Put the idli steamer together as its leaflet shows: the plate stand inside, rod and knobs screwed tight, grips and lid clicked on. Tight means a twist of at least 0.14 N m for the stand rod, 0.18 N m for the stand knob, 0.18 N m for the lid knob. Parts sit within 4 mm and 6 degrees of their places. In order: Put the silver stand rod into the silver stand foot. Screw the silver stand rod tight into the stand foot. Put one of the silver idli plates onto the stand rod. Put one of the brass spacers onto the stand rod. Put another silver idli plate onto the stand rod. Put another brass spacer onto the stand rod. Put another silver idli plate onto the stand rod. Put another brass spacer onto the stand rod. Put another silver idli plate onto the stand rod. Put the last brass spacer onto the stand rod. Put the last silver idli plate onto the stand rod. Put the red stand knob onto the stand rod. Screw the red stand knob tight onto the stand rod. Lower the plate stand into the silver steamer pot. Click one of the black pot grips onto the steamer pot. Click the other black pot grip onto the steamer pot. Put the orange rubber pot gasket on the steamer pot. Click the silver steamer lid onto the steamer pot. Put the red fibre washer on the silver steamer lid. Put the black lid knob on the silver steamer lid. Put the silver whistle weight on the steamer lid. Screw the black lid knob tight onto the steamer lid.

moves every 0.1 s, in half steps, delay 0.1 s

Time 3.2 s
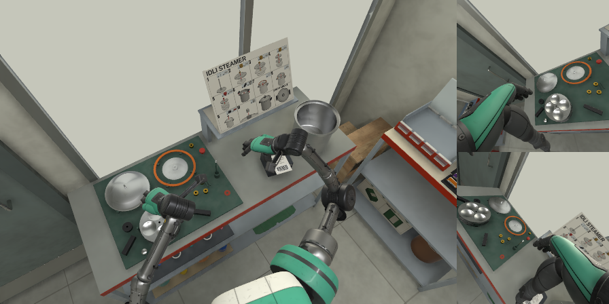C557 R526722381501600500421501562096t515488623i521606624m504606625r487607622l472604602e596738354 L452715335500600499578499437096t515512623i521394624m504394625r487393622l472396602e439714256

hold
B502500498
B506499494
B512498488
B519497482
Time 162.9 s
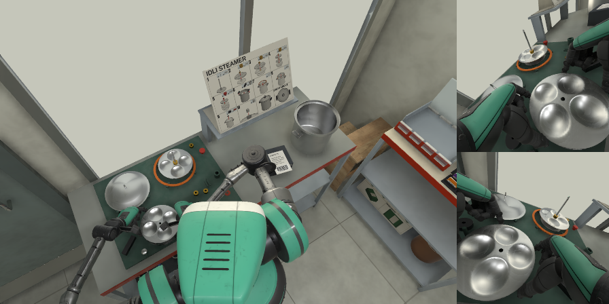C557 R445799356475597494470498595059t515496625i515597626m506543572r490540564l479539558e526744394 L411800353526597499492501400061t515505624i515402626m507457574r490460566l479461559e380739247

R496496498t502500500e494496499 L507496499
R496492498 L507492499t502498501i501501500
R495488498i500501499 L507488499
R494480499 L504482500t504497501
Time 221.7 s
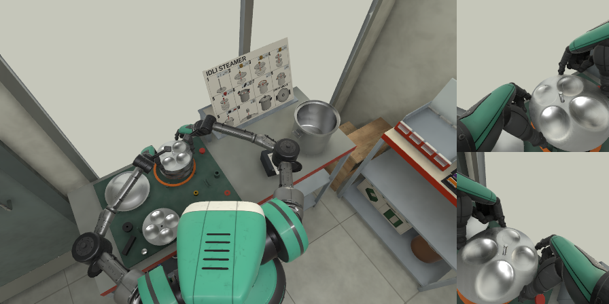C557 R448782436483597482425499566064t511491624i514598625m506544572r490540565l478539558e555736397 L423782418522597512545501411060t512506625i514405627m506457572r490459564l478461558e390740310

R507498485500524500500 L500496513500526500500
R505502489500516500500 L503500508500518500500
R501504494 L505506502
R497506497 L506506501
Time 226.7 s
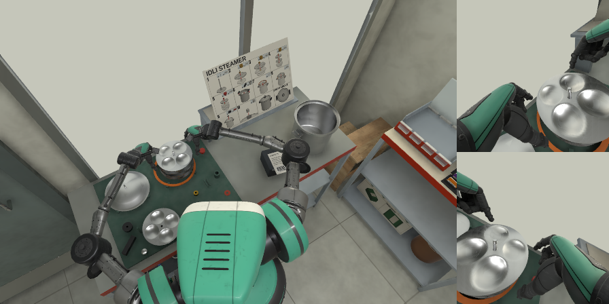C557 R456780436479597487443499582060t515495625i515597625m506544574r490540566l478539559e563735396 L417781419525596507522501403058t515505625i515407627m506457572r490459564l478461558e390740309

R506478439497482501500t500511494i500487489 L473494483500514500500
R509502407495474502500t500511488i501488484e538498489 L467522476498520499500
R511518393494470504500t501511484i502490490e539502487 L471530478498518499500
R510520390494468504500t501510487i501490494 L480520486500512500500
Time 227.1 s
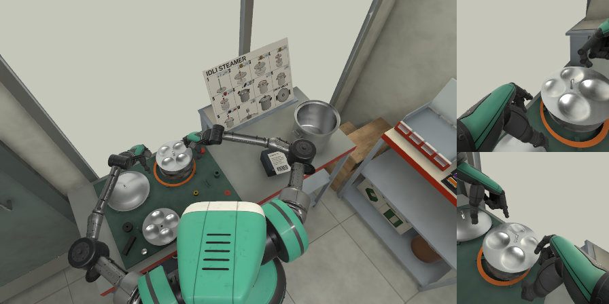C557 R458778419480596481430499571033t516512613i516577609m506544574r490540566l478539559e570734394 L411782415526596503510501400058t515505625i515407627m506457572r490459564l478461558e388742306

R512526391495468502500t501511493i500498498 L490508493
R511534395495468502500t500503498i500497500
R509554407495472502500t500504499
R509574423495478502500t499498500i500499500m500500499 L500502500
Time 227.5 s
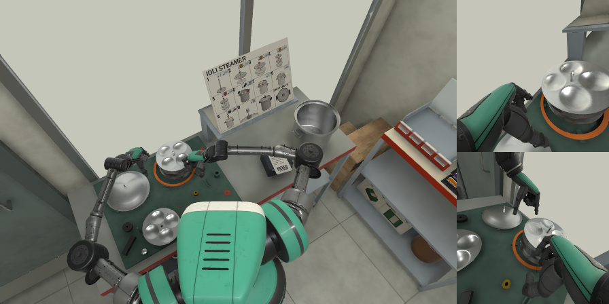C557 R461786397483595474416500554022t517520606i517572608m506544574r490540566l478539559e576737391 L409783414526596503508501400058t515505625i515407627m506457572r490459564l478461558e388742305

R506586448497484503500t500500499i500499500m499500500
R503586470t500499500m499500500e496524498
R501570487497496501500i500499500m500500499r500500499
R500546496t500503501m501500500r500500501 L500498500
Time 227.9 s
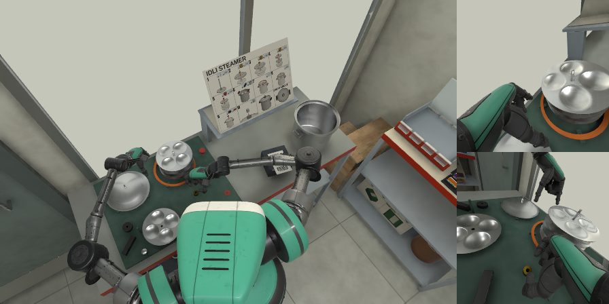C557 R462801389484594471412500547022t516520606i517571608m505544574r490540566l478539559e576742390 L409783414526596503508501400058t515505625i515407627m506457572r490459564l478461558e388743305

R501522498500500500500t500499500r500500499
Rt500502500m500500501r500500501
hold
hold
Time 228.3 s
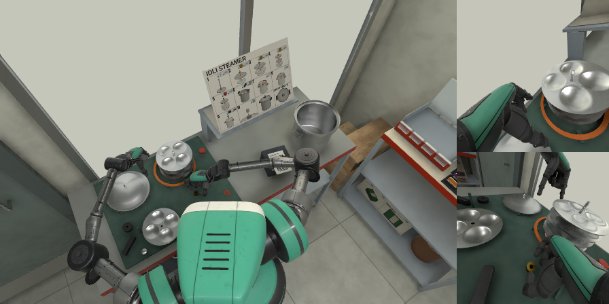C557 R462806388484594471412500547020t516522606i517571608m506544574r490540566l478539559e575744390 L409783414526596503508501400058t515505625i515407627m506457572r490459564l478461558e388742305

hold
R501516503
R501532503502500501500
R500536500
R501530498
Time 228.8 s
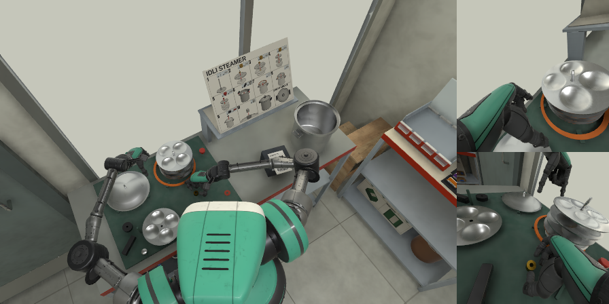C557 R462809389484594471412499547020t516522606i517571608m506544574r490540567l478539559e575745390 L409783414526596503508501400058t515505625i515407627m506457572r490459564l478461558e388742305

R501516498
hold
hold
Rt501500501
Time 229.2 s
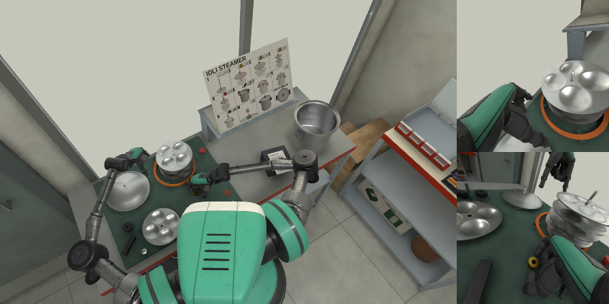C557 R462812389484594471412499547019t516523606i517571608m506544574r490540567l478539559e575746390 L409783414526596503508501400058t515505625i515407627m506457572r490459564l478461558e388742305

Rt501502501i501497500
Rt501504501i501495500
R500504500500498500500t500505500
Rt500504500i500495500
R500504500500500500500i500495500
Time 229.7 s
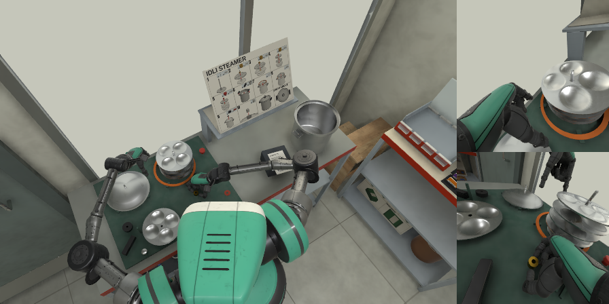C557 R462812389484594471411499546013t518526606i518565608m506544574r490540567l478539559e574746390 L410783414526596503508501400058t515505625i515407627m506457572r490459564l478461558e388743305

Rt500502501i500495500
Rt500503501i501495500
Rt500504500i501495500
Rt499501500i500499499r500500499
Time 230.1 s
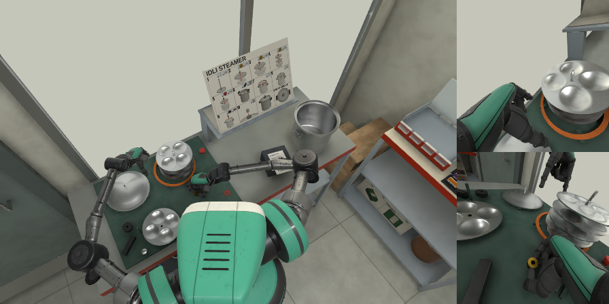C557 R462812389484594471411499546009t518528606i518561608m506543574r490540567l478539559e575746390 L410783414526597503508501400058t515505625i515407627m506457572r490459564l478461558e388742305

R498502499t499503499i500497498m500500498r500500498l501500499
R498498499t500505498i501495497m500500497r500500497l501500497
R500490500m500500497r500500497
R501478498t500503498m500500497r500500497l501500497
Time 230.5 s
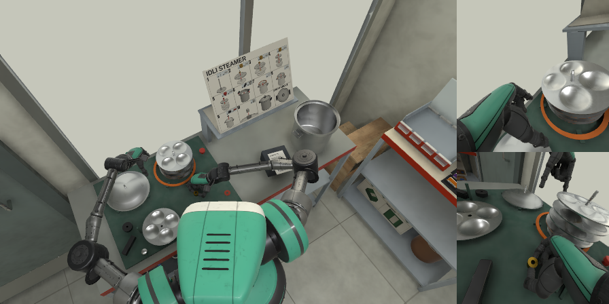C557 R462812389484594471411499546008t518530607i518562608m506544571r490540564l479539557e575746390 L409783414526596503508501400058t515505625i515407627m506457572r490459564l478461558e388743305

R501458498t499500499i500496498m500500497r500500497
R500436500i500497498m500500497r500500497l500500498
R500412500m500500497l500501498
R500396500r500501498e508460502
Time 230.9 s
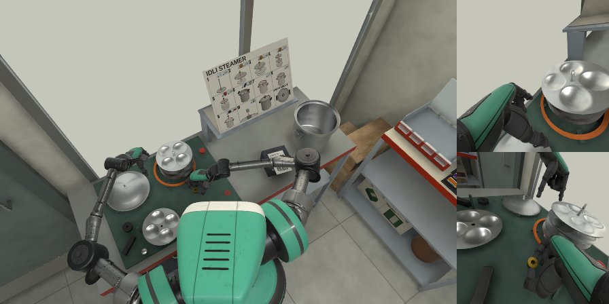C557 R462799389484594471412499547009t517529606i518561608m506544568r490540560l479539554e577742390 L409783414526596503508501400058t515505625i515407627m506457572r490459564l478461558e388742305

R497388503500502500500t500501499e503456503
R491388509t500502499r500501499
R481396527500506500500i501496499m500501498r500501499l500501499
R468408547500510500500t501503498i501495498r500501498
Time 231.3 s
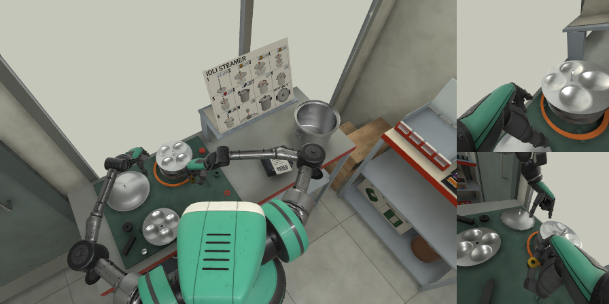C557 R460776392483595473413499549008t517529606i518562608m506544566r490541559l479540553e576734391 L409783414526596503508501400058t515505625i515407627m506457572r490459564l478461558e388742305

R452434566498514499500t500501499i500497499l500501499
R441460581500518500500t500500499r499501500e437482522
R438482588500520500500m500500501l500500501e432488519
R437494590502520501500t500501499e429494516
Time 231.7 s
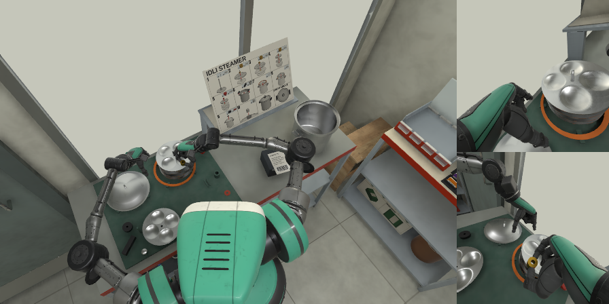C557 R448766408481595474419500559009t518529606i518561608m506545565r490542558l478541553e563730396 L409783414526597503508501400058t515505625i515407627m506457572r490459564l478461558e388742305

R441504585502518501500t500503499i501496498m501500500r500500499l501500500e431500512
R449512573502516501500m500500498l500500499e437502508
R467522549502512501500t500503498i501495498r500501498l500500498
R486528522t500503497i501494497
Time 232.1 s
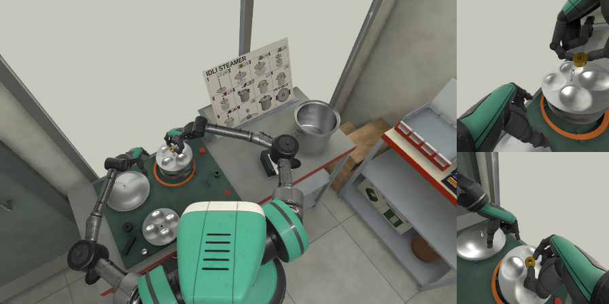C557 R437768423478594476426500567008t518530606i518561608m506545564r490542557l478541552e550731398 L409783415526596503508501400058t515505625i515407627m506457572r490459564l478461558e388742305

R499522506t500503498
R502510501t500501499i501496498r500500499
Rt499499499i501497498r500499500
Rm500500502r500499501l501500501
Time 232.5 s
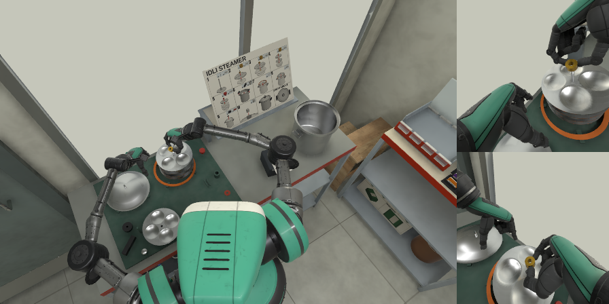C557 R437771424477595477427499568008t518530606i518561608m506545564r490543556l478541551e550732398 L410783414526597503508501400058t515505625i515407627m506457572r490459564l478461558e388742305

Ri500498499r500499502l501500502
Rt500503499i500497499m500500502r500500502l501499502
hold
Rm500500501r500500501
